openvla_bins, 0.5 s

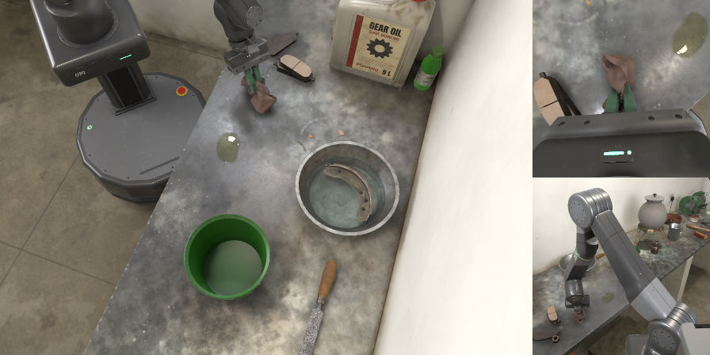R -27 -250 1192, 24 71 66, -86 47 -19, 8. Camera 1738, -3 -42 -91

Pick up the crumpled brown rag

96 167 89 128 149 175 17
